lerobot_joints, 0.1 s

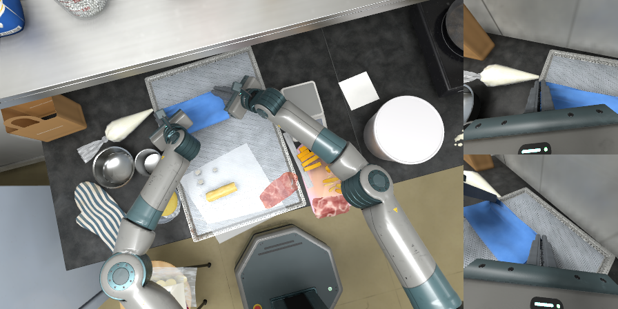R joints 77 -3 -73 36 -105 43 -9, 913 131 30, 52 51 -68, 70 -72 0, 4. L joints 87 34 -99 74 46 -68 -98, 880 343 37, 61 32 -72, 47 -88 0, 4. Torso joints 655. Camera 588 154 965, 10 -2 -99, -25 -97 -1
{"right_j1.pos": 77.2, "right_j2.pos": -3.3, "right_j3.pos": -73.3, "right_j4.pos": 36.2, "right_j5.pos": -104.6, "right_j6.pos": 42.7, "right_j7.pos": -9.4, "right_grip.pos": 3, "left_j1.pos": 87.4, "left_j2.pos": 33.6, "left_j3.pos": -98.6, "left_j4.pos": 74.3, "left_j5.pos": 46.1, "left_j6.pos": -67.9, "left_j7.pos": -98.0, "left_grip.pos": 3, "t1.pos": 654.6}

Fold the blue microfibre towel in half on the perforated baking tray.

{"right_j1.pos": 77.2, "right_j2.pos": -3.3, "right_j3.pos": -73.3, "right_j4.pos": 36.2, "right_j5.pos": -104.6, "right_j6.pos": 42.8, "right_j7.pos": -9.4, "right_grip.pos": 3, "left_j1.pos": 87.4, "left_j2.pos": 33.6, "left_j3.pos": -98.6, "left_j4.pos": 74.3, "left_j5.pos": 46.1, "left_j6.pos": -68.0, "left_j7.pos": -97.9, "left_grip.pos": 3, "t1.pos": 654.6}
